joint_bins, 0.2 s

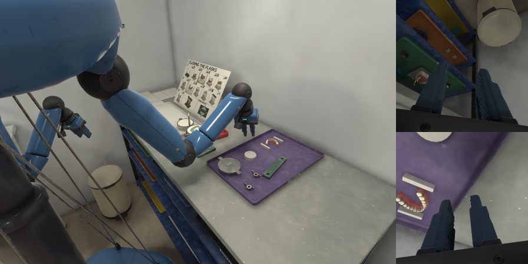R joints 45 24 101 2 -106 -35, 463 -586 71, 26 -20 -95, 18 97 -16, 23. L joints 0 -10 139 0 -104 -2, 417 217 54, 42 0 -91, 2 100 1, 38. Torso joints 646. Base. Camera -365 -518 580, 84 17 -52, 16 -99 -6

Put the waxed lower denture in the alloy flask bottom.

138 152 90 130 122 103 57 129 128 128 128 128 128 102 128 128 128 128
